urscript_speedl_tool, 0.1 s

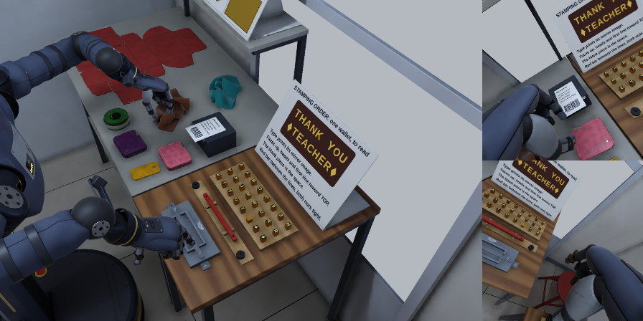R -160 797 483, 0 100 0, 92 0 38, 72, tips 15 -12 123, 15 105 124, 6 44 74, -10 41 66, -21 39 60. L -242 862 1005, 9 98 -16, -88 1 -47, 14, tips 15 -26 124, 15 -66 125, 6 -44 74, -10 -40 66, -21 -39 60. Camera 1061, 0 73 68, 100 0 0

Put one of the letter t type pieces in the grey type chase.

speedl(in_tool([0.000, 0.000, 0.000, 0.00, 0.00, 0.00]), a=5) # right
rq_move(64) # right
set_thumb([0.000, 0.000, 0.000]) # right
set_index([0.000, 0.000, 0.000]) # right
set_middle([0.000, 0.000, 0.000]) # right
set_ring([0.000, 0.000, 0.000]) # right
set_little([0.000, 0.000, 0.000]) # right
speedl(in_tool([-0.048, 0.057, 0.141, 0.00, 0.11, -0.08]), a=5) # left
rq_move(234) # left
set_thumb([0.001, -0.016, -0.005]) # left
set_index([0.000, 0.000, 0.000]) # left
set_middle([0.000, 0.000, 0.000]) # left
set_ring([0.000, 0.000, 0.000]) # left
set_little([0.000, 0.000, 0.000]) # left
